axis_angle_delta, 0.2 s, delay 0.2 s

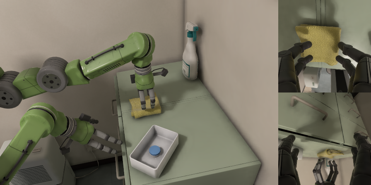R 473 66 0, 53 35 -77, -55 84 0, 126, tips 18 -74 147, 18 74 147, -18 74 147, -18 -74 147. L 655 192 25, 0 11 -99, -2 -99 -11, 56, tips 18 36 146, 18 -36 146, -18 -37 146, -18 36 146. Camera 583 -473 556, 6 80 -59, 98 -15 -11

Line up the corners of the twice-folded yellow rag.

right position: 0.0 0.0 0.0; thumb: 0.0 0.0 0.0; index: 0.0 0.1 0.0; middle: 0.0 0.0 0.0; ring: 0.0 -0.1 0.0
left position: 0.0 -0.4 -0.3; rotation: -0.99 0.11 0.00 1.6; gripper: 6.9; thumb: 0.0 0.6 0.0; index: 0.0 -0.7 0.0; middle: 0.0 -0.7 0.0; ring: 0.0 0.7 0.0
